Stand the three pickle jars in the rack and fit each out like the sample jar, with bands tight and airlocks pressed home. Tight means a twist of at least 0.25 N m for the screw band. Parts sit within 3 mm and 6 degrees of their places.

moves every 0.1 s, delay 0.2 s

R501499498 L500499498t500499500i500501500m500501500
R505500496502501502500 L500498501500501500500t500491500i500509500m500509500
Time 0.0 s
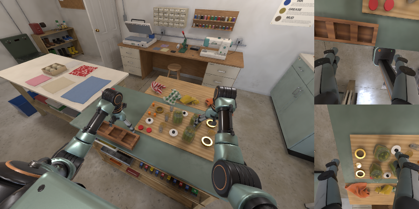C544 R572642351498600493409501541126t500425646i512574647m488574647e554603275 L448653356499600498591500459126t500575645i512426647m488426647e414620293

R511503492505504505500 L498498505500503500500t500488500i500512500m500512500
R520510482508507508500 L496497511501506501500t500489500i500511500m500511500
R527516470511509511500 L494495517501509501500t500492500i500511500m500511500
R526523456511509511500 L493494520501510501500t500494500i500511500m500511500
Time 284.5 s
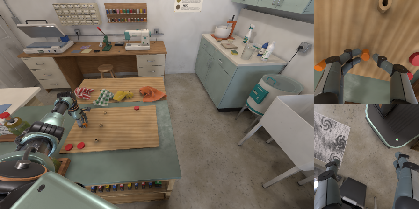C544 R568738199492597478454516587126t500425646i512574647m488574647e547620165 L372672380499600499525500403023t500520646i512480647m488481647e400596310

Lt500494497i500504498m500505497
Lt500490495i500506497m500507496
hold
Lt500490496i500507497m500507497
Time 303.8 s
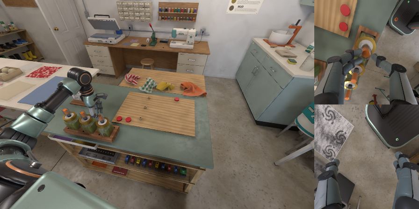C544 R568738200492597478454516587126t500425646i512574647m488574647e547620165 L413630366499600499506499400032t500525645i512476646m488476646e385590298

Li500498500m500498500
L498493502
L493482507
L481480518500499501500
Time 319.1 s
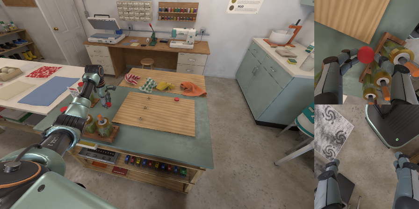C544 R568738199492597478454516587126t500425646i512574647m488574647e547620164 L411635395498600500510500400034t500526645i512473647m488475647e414595320

L451481467500502500500
L457492461t500491497m500506498
L463497462500502500500t500489497i500509498m500507498
L468499466t500491497i500508498m500506498
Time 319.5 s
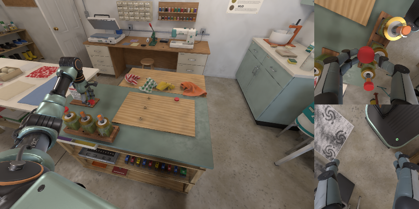C544 R568738199492597478454516587126t500425646i512574647m488574647e547620164 L391626384498600500507500400034t500526645i512473647m488475647e394589310

L473499473t500490497i500509498m500507498
L480499480499501499500t500488496i500511497m500509497
L491498489m500509498
Lt500490498i500509498m500506499
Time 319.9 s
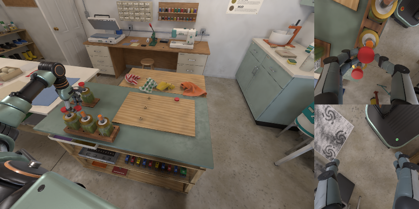C544 R568738200492597478454516587126t500425646i512574647m488574647e548620165 L379626373498600499506500400034t500526645i512474647m488475646e377574297

L501499500t500492498i500507498m500505499
hold
hold
hold
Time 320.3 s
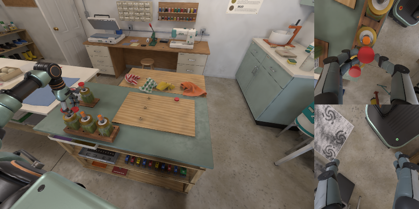C544 R568738199492597478454516587126t500425646i512574647m488574647e547620165 L378626372498600499505499400034t500526645i512473647m488475647e376572296

hold
L502498498
hold
hold
L512500500501499500500
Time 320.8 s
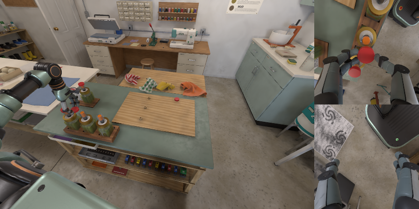C544 R568738200492597478454516587126t500425646i512574647m488574647e547620165 L379626372498600499505499400034t500526645i512473646m488475647e376571295

L522502502
L520506501
L511509500
L504506499
